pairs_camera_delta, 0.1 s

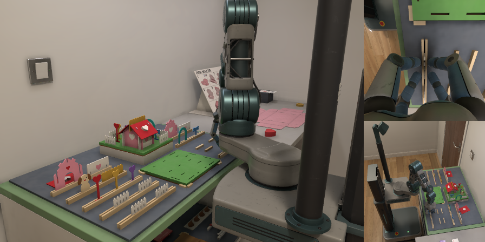R 179 89 1208, 1 96 26, -18 -26 95, 29, tips 0 -24 158, 23 0 157, 0 24 158, -23 0 157. Base. Camera 470, 0 -96 -27

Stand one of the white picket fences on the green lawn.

position x=+0 y=+11 z=+3 rotation rx=+0.2 ry=+0.0 rz=+0.0 thumb thumb_x=+0 thumb_y=+0 thumb_z=+0 index index_x=+0 index_y=+0 index_z=+0 middle middle_x=+0 middle_y=+0 middle_z=+0 ring ring_x=+0 ring_y=+0 ring_z=+0 | base forward=+0 left=+0 turn_left=+0.0
